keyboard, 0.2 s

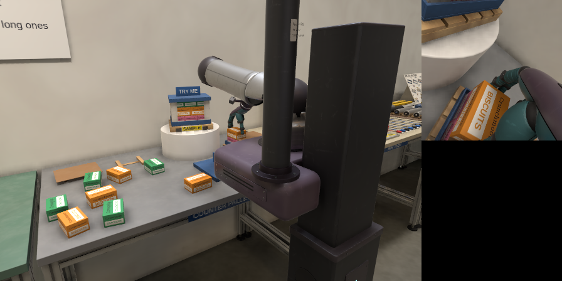R 121 344 1304, 0 100 1, -51 -1 86, 82, tips 15 -2 125, 23 95 126, 6 95 125, -10 43 55, -22 42 51. Base. Camera 1275, -1 29 96, 100 3 0

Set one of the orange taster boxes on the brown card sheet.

> x14 thumb -1 -8 -1 index 0 3 -1 middle 0 4 0
